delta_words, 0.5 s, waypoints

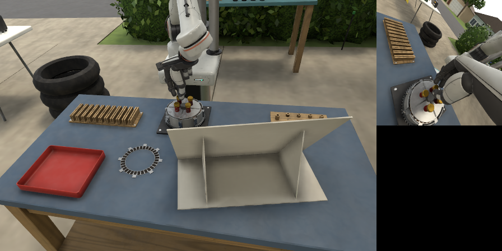R -73 520 826, 3 100 5, -46 -3 89, 14, tips 21 49 176, 34 84 177, 8 84 177, -15 61 81, -31 59 73. Base. Camera 636, -4 64 77, 100 7 0

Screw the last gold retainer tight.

R right 2 away 1 ccw 61 open 5t500498500i500502501m501503501r501497512l502496511 B500500500
